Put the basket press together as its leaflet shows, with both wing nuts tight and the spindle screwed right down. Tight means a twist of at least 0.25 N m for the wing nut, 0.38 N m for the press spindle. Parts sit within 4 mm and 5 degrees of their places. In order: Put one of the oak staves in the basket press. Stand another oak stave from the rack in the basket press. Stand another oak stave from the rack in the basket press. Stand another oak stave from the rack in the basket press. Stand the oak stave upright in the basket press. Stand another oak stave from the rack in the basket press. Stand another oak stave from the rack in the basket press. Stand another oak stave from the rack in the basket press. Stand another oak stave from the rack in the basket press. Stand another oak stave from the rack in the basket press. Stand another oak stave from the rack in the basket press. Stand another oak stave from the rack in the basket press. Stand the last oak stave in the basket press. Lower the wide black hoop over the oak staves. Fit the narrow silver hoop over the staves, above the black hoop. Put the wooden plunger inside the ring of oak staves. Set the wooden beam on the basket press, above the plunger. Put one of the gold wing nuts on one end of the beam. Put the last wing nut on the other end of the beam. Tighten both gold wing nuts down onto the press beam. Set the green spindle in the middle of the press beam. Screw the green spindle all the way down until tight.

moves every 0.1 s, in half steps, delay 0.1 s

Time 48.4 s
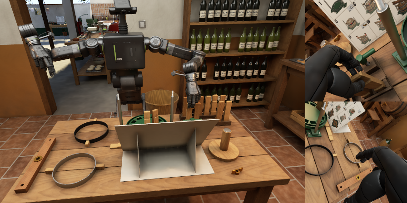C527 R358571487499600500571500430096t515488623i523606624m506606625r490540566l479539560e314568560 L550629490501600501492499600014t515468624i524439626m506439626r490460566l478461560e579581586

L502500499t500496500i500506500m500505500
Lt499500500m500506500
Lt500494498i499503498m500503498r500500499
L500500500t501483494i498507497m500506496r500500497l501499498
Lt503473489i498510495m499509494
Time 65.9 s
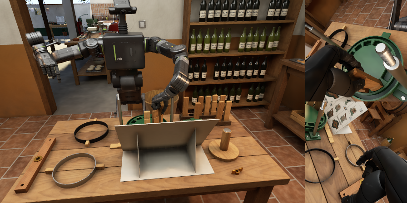C527 R372584481503600503567500426045t515505624i515587625m506543574r490540566l479539560e319575553 L506624467500600503590502457011t517467625i525441626m507441625r490457556l478458551e538560525

R581568466511524485500t500507500i500494500 L507422506500470500500t500506499i500492499m500494500r500501502l500501501
R582566468511524483500t501521498i502480498m500500497r500500498l500500498 L511410511498464501500t499508499m500491500r500500504l500501504
R580564467510524481500t500502500i500499500m501500500r500501500l500500499 L517408517498460501500t498506500r500501504l500501503
R577566466510524481500t500510499i500490499m500500499r500500499 L524410523500458500500t499502500i499498500m499497500r500502507l501501505
R574566465508526482500t499493501i499508501m500500502r500500501l500500501 L533418530500458500500t499499500
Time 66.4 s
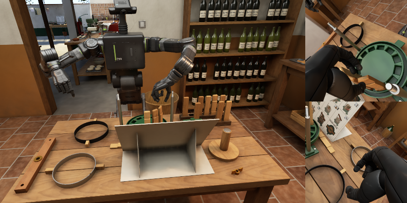C527 R393601472520597512550500413024t515520624i515573625m507543573r490540565l478539559e328587544 L509602470499600502599501487026t516474624i524434625m507433625r490459561l478460555e554548536

R576566462508526482500 L546430540500460500500r500501504l500500503
R578566463508524482500m500500501 L557442549500460500500r500500502l500500502e568472581
R578568463505524481500t500497500i500503500 L563454553500460500500e565478591
R577570466505526481500 L569466557498460501500l501501502e563490596
R572566466504526481500 L571478556500460500500e555502592
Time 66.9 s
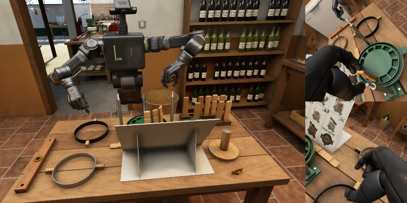C527 R413619462538592512529501404032t515515625i515579626m506543574r490540566l478539560e341600538 L524589482499600501597501524025t515473624i524434625m506433625r490460566l479461559e571542557

R572566466503526480500 L573488556500460500500e547506595
R574566465503526480500 L573496551500460500500
R575570467502522482500 L575500550500460500500
R576568464501520485500 L575504550500460500500
R574570465498514490500 L575512550502460499500
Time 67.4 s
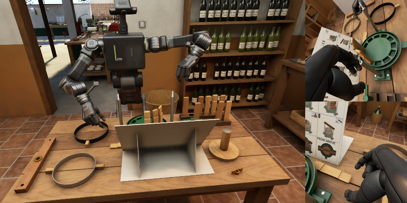C527 R433637453555584506510501400032t515514625i515579626m506543574r490540566l478539560e358613536 L543588495499600500582501557025t515473624i524434625m506433625r490460566l479461560e581547581

R574572465 L576516548501460497500
R565568469 L577518543501460497500
R552558474 L575520540499460498500
R532540483 L575522538499460498500
R512518493 L575524538500460500500
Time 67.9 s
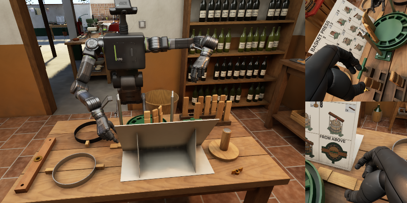C527 R450652445556582504507500400032t515514625i515579626m506543574r490540566l478539560e375616533 L564594506500600500557501582025t515473624i524434625m506433625r490460566l479461560e584557600

L576528537502460499500
L575530533501460497500
L576536531501460497500
L575540527499460498500e491526538
L571548524499460498500
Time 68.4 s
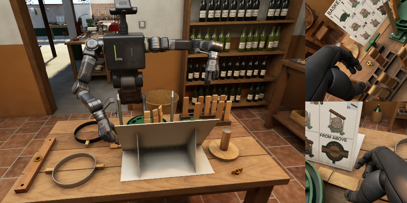C527 R450653445556583503507499400032t515514625i515579626m506543574r490540566l478539560e375616533 L584603514500600500524500597025t515473624i524434625m506433625r490460566l479461560e582564613

L565552520499460498500
L551562517502462499500
L534564510501464497500
L517550504501474497500
L505524502
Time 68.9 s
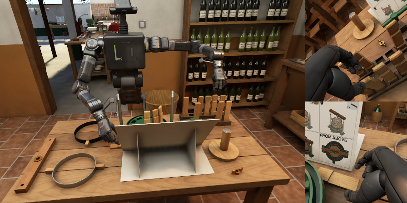C527 R450653445556583503507499400032t515514625i515579626m506543574r490540566l478539560e375616533 L596618517500600501492499600025t515473624i524434625m506433625r490460566l479461560e581565617

hold
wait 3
L497496499
R497498499 L495496498
L495496498
hold
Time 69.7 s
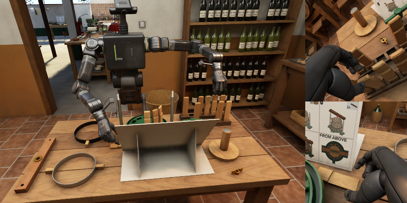C527 R450653445556583503507499400032t515514625i515579626m506543574r490540566l478539560e375616533 L596619517501600501491499600025t515473624i524434625m506433625r490460566l479461560e581565617

R498498501
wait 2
R496510501502502499500
R496522500
R498532501501502497500
R498532501
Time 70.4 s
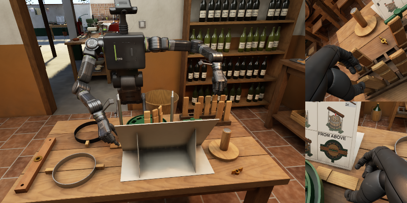C527 R449656445556582503506500400032t515514625i515579626m506543574r490540566l478539560e376617534 L596619517501600501491499600025t515473624i524434625m506433625r490460566l479461560e581565617

R498530501
R497526499t500503500i500498500
R498518501t500506500i500495500
R498508501t500506500i500495500
Rt500505500i500495500
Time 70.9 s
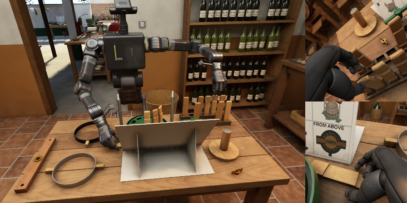C527 R449663445557582503505500400027t515518625i515576626m506543574r490540566l478539560e378618534 L596619517501600501491499600025t515473624i524434625m506433625r490460566l479461560e581565617

Rt500504500i500494500
Rt500504500i500494500
Rt500505500i500494500
Rt500505500i500494500
Rt499505500i500494500
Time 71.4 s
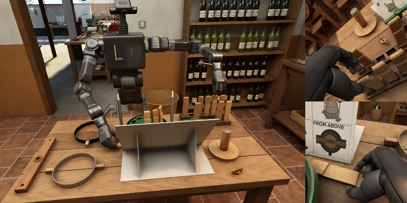C527 R449663445557582503505500400018t516523625i515569626m506543574r490540566l478539560e378618534 L596619517501600501491499600025t515473624i524434625m506433625r490460566l479461560e581565617

Rt500508498i501492498
Rt502525492i504475491m500500497r500500498l501500498
Rt504540483i507462481r500500497
Rt503534487i505468486m500500497r500500497l501500497
Rt501525492i503476491m500500497r500500497
Rt501521494i503479493m500500497r500500497l501500498
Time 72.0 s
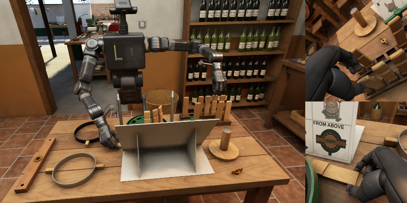C527 R449663445557582503505500400014t516526624i515566625m506543571r490540563l479539557e378618534 L596619517501600501491499600025t515473624i524434625m506433625r490460566l479461560e581565617

R487496499t501521493m500500497r500500497l500500498
R474494499m500500497r500500497l500500498
R461494498
R454494498m500500497r500501497l500501498
R456486498
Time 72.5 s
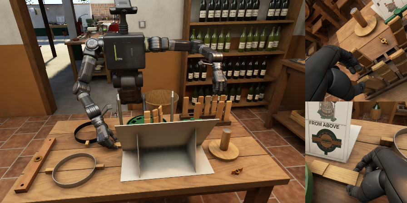C527 R444662445557582503505500400015t515525624i515566626m507544567r490540559l479540554e373618535 L596619517501600501491499600025t515473624i524434625m506433625r490460566l479461560e581565617

R463474497m500500497l500501498
R476460499
R489450498t502522494m500501498r500501499l500501499
R494448500e481484490
R494454500
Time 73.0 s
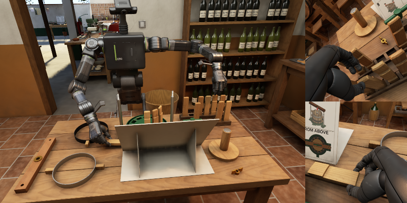C527 R437654444557582503505500400015t515525624i515566626m507544563r490541557l478541552e367615535 L596619517501600501491499600025t515473624i524434625m506433625r490460566l479461560e581565617

R494470500t503527491i504475490r499501499
Rt504531489i505471488
Rt504535486i506467485r499501499
Rt504539483i507464482
Rt505543480i508460478r500501500
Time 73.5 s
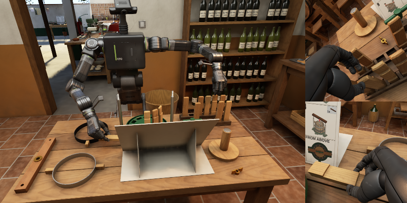C527 R437649444557582503505500400015t516526624i515566625m507545562r490542556l478542551e366614534 L596619517501600501491499600025t515473624i524434625m506433625r490460566l479461560e581565617

Rt505544478i508458476
R498494501
R500472500499492509500
R502444499498482518500
R504430499498474522500t506541480i509456475
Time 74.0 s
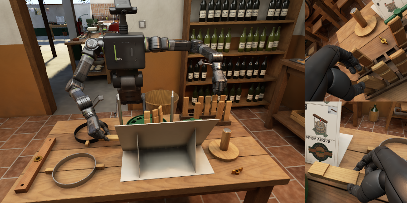C527 R437646444554584505509500400013t515528624i515568625m507545562r490543556l478542551e365611531 L596619517501600501491499600025t515473624i524434625m506433625r490460566l479461560e581565617

R504432500497472525500
R510434503495472526500
R514432503492472524500
R521434505492470523500
R528436506492470523500
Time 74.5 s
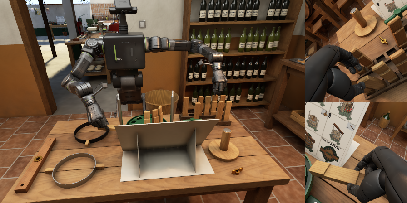C527 R439629445532594511533500406013t516528624i515568625m507545562r490543556l478542551e367600522 L596619517501600501491499600025t515473624i524434625m506433625r490460566l479461560e581565617

R536442510490472523500
R542450514490472523500
R548456518487472522500
R550462519486472520500
R554466524485472521500
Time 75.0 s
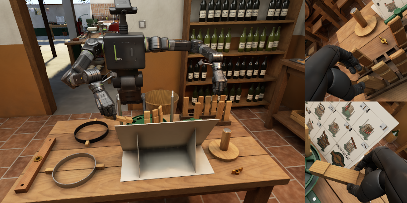C527 R449616448509599507556500417013t516528624i515568625m507545562r490543556l478542551e375590515 L596619517501600501491499600025t515473624i524434625m506433625r490460566l479461560e581565617

R554468529484472519500
R553474533484472519500
R550478536483472517500
R549482543480472516500
R546488547480472516500e519488493
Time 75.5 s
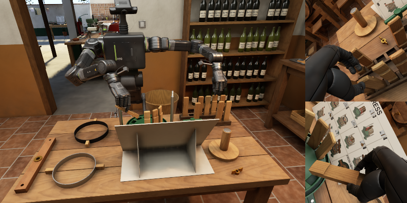C527 R462610455492599492575501434013t516528624i515568625m507545562r490543556l478542551e383586512 L596619517501600501491499600025t515473624i524434625m506433625r490460566l479461560e581565617

R543492550480472514500
R542494553479472512500
R539498558479472512500
R535504557479472512500
R533508558476472511500
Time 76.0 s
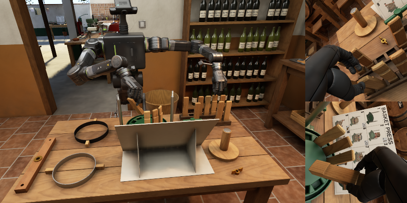C527 R473609468484594470589500454013t516528624i515568625m507545562r490543556l478542551e386585511 L596619517501600501491499600025t515473624i524434625m506433625r490460566l479461560e581565617

R530510561476472509500t503539482i508457478l500500499
R526512561477472507500t502532487i507463483m500501499r500501499l500501499
R523514560477472507500t501524492i505470489m500501498r500501498l500501498
R520516559476472505500t500518495i503477493m500501499
R517516562476472505500t501519494l501500500
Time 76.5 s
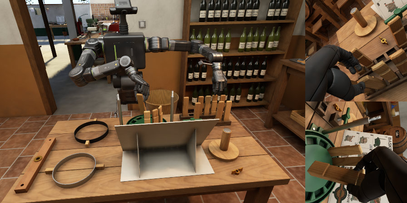C527 R481612482488584447598500478015t515526624i519566625m507546561r490544555l478543550e387589512 L596619517501600501491499600025t515473624i524434625m506433625r490460566l479461560e581565617

R514522563475472503500t503521494m500500501r500500501
R511526562475470501500t505526491i503474490
R507530557475472501500t504526492e487518509
R504530550477476500500t503521494i504479493
R501520532485484499500
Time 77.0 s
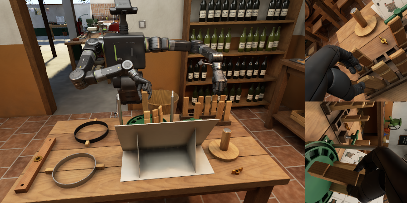C527 R485618497502569428600500503016t515525624i515566625m507546562r490544555l478542550e384594515 L596619517501600501491499600025t515473624i524434625m506433625r490460566l479461560e581565617

hold
R498500501
hold
hold
hold
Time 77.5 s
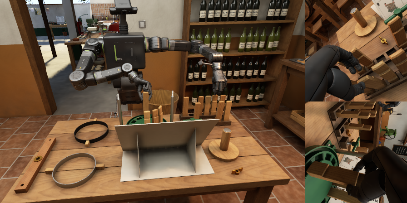C527 R486620500506566425600500508016t516525624i516566625m507546562r490544555l478542550e383595516 L596619517501600501491499600025t515473624i524434625m506433625r490460566l479461560e581565617

R496504500497498499500
R491510499495498498500
R492518501495498498500
R494518502
R498520501
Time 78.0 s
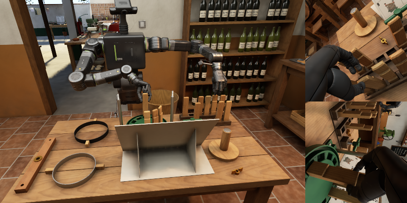C527 R485623500507563423600499509016t516525624i516566625m507546562r490544555l478542550e381597517 L596619517501600501491499600025t515473624i524434625m506433625r490460566l479461560e581565617

R499520498
R497524499t503526492i503474490l500499501
R496528501t506530489i505470487m500499501
R498522501t508535486i506467485
Rt509539483i508464482
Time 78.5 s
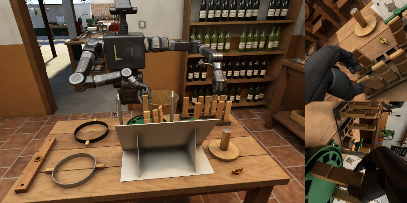C527 R485627499508563422600499509014t513526624i515565625m507545563r490544556l478542551e380600519 L596619517501600501491499600025t515473624i524434625m506433625r490460566l479461560e581565617

Rt509542480i508461479
Rt510542479i508461478
hold
Rt510540480
R496508501
R496500501
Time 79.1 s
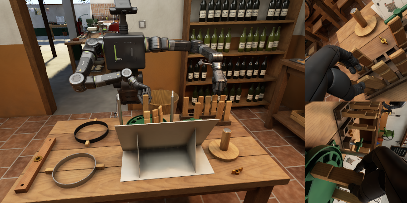C527 R485627499508563423600499509009t513530623i516563624m507545563r490544556l478542551e380600519 L596619517501600501491499600025t515473624i524434625m506433625r490460566l479461560e581565617

R496494501500500500500
R496492501497500497500
R496492501492500497500
R496494501490500495500
R498496501490500495500
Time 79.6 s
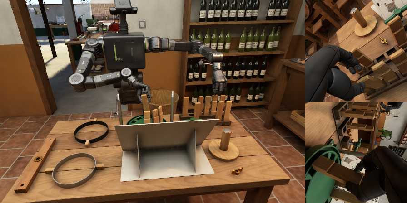C527 R485625500509559420600497509009t521530623i515563624m507545563r490544556l478542551e380601519 L596619517501600501491499600025t515473624i524434625m506433625r490460566l479461560e581565617

R498498501494500496500t500538480
hold
R497498499
hold
Rt498538481i508461478
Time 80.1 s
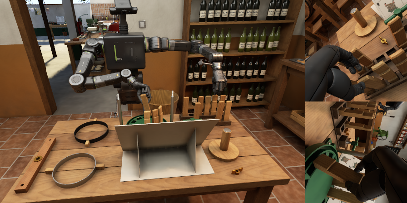C527 R485625500510557418599496510008t522531623i515563624m507545563r490544556l478542551e379602520 L596619517501600501491499600025t515473624i524434625m506433625r490460566l479461560e581565617

hold
hold
R498492501t499532486i507466483
R498490501t498527489i505471486
R497490499t498523491i505474489
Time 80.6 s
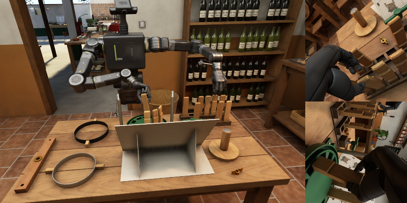C527 R485625500510557418599496509010t518529624i516563624m507545563r490544556l478542551e379602520 L596619517501600501491499600025t515473624i524434625m506433625r490460566l479461560e581565617

Rt498522492i504476490
Rt500521493i503478492
Rt501520494i503480493
Rt502520494i502481493
Rt502520494
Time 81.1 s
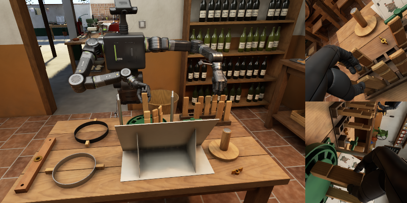C527 R485624500510557418599496509013t515526624i515564625m507545563r490544556l478542551e379601520 L596619517501600501491499600025t515473624i524434625m506433625r490460566l479461560e581565617

Rt502520494i503482493
Rt502520494i503482494
hold
hold
R498502501t502519495
R498506501
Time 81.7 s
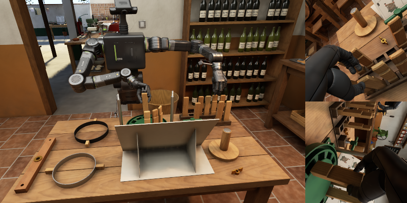C527 R485624500510557418599496509015t515525624i515566625m507545563r490544556l478542551e379601520 L596619517501600501491499600025t515473624i524434625m506433625r490460566l479461560e581565617

R497510499
R497512499
R497512499t503521494i503481494
R498512501
hold
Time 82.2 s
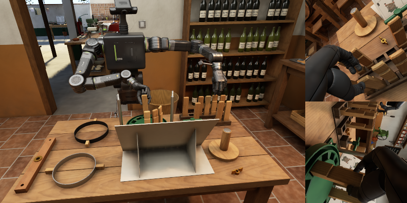C527 R485628499510557418599496509016t515525624i515566625m507545563r490544556l478542551e379603521 L596619517501600501491499600025t515473624i524434625m506433625r490460566l479461560e581565617

hold
hold
R503506501497498503500
R507514502497498508500
R505516502e514496497
R501514502
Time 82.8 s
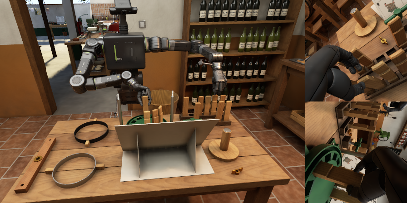C527 R486630500509556418599500510016t515525624i515566625m507545563r490544556l478542551e380603521 L596619517501600501491499600025t515473624i524434625m506433625r490460566l479461560e581565617

R497510499
hold
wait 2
R498498501
R497498499t503515496i502486496
Rt501505499i501495499
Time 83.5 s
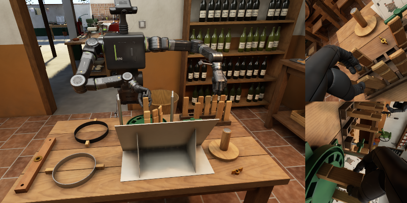C527 R485631500509556418599500510016t515525624i515566625m507545563r490544556l478542551e380603521 L596619517501600501491499600025t515473624i524434625m506433625r490460566l479461560e581565617

R497500497t500499500i500501500
R497500499t500499500i500501500
Rt500499500i500502500
Rt500498500i500502500
R499498503t500495500i500506500m500500502r500499501l500499501
R496490517t500490500i500511500m500499506r500498505
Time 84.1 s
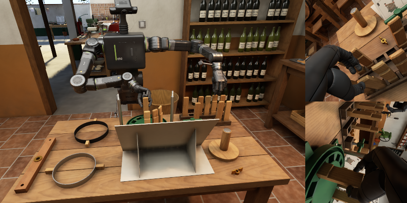C527 R485632500509556418599500510022t514521624i515571625m507545563r490543556l478541551e380603521 L596619517501600501491499600025t515473624i524434625m506433625r490460566l479461560e581565617

R495482532i500511500r500499504l501498505
R494478541m500500506r500498506l501499504
R495476543m500500506r500500504l501498504
R496476540l501499503
R491478533r500500502
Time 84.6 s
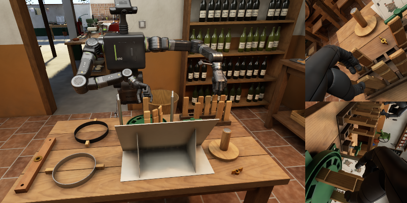C527 R484627509509556418599500510035t514512624i515581625m507544573r490542563l479538557e382605522 L596619517501600501491499600025t515473624i524434625m506433625r490460566l479461560e581565617

R469476514509506501500
R444472494518516502500l500500501e473482491
R427468479524522501500r500499501e462476489
R420466475526524501500l500501501e455476494
R418466476527526498500r500499501e452478497
